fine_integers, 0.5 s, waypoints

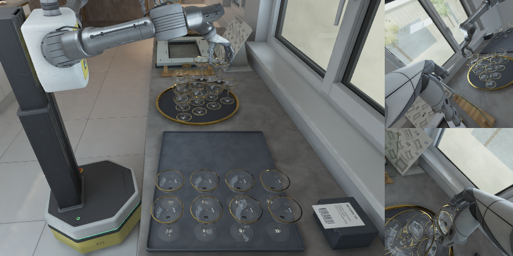R 743 -105 223, 1 -1 -100, 100 7 1, 74, tips 11 6 134, 25 93 135, 7 99 135, -11 96 131. L 517 348 384, 23 -21 -95, -71 63 -31, 104, tips 9 10 133, 25 -112 135, 6 -113 135, -11 -113 131. Base. Camera 227 -1237 704, 26 77 -58, 95 -32 0
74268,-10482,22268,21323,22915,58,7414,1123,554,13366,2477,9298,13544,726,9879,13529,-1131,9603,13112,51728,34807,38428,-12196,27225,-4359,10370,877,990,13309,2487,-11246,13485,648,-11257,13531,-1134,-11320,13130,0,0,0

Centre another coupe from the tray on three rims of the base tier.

74088,-10458,21686,21320,22918,47,5963,924,1759,13364,2468,8596,13539,744,9498,13522,-1165,9339,13114,51733,34800,38424,-12195,27225,-4349,10370,877,988,13310,2492,-11248,13484,654,-11253,13532,-1134,-11319,13130,8,6,3
